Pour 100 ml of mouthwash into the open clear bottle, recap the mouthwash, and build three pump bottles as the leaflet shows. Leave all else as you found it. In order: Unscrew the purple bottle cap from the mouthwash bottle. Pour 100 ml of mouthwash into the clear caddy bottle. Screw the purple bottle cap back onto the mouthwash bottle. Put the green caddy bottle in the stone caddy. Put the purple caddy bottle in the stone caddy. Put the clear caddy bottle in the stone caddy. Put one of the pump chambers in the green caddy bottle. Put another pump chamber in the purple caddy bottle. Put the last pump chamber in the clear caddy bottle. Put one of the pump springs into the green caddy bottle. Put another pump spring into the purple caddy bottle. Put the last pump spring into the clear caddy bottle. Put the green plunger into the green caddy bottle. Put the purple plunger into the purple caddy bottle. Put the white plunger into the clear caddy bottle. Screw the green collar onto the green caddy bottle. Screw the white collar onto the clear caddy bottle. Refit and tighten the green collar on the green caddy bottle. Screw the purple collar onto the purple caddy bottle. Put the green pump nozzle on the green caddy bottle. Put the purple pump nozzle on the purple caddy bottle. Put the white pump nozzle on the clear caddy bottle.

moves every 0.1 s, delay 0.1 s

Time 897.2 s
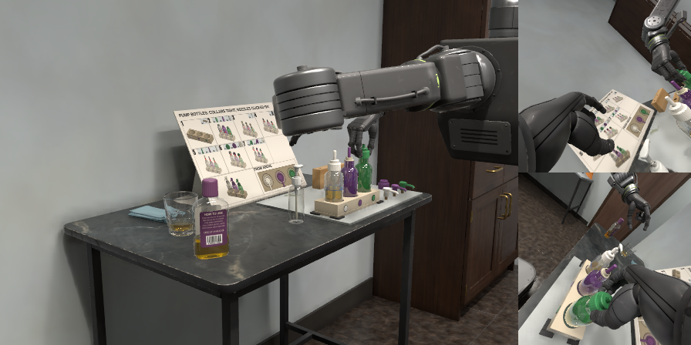C512 R571560615500600500420500440027t513519605i519558605m505558605r491536547l481535543e658497646 L520542570492577564509564424025t506479604i517421605m505463553r491464547l483465542e519513451

Rt499508498i500497499m501495498l501500501
Rt499506499m500496499r500499501
Ri500498500l501499502
Rt501511498i500496500m500494499r500499502
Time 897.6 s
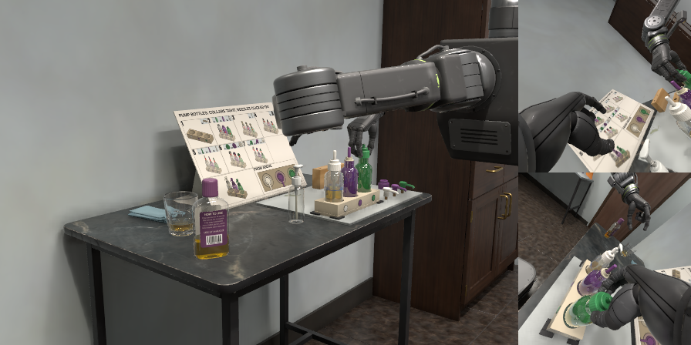C512 R571560615500600500420500440028t512518605i520558605m505559605r491536548l482535544e658497646 L520542570492577564509564424025t506479604i517421605m505463553r491464547l483465542e519513451

Rt501516496i499494499m500492497r501500500
Rt501515496r500501499l500501499
Rt501511498i499496499m500493498
Rt501508498i500497499m500495498
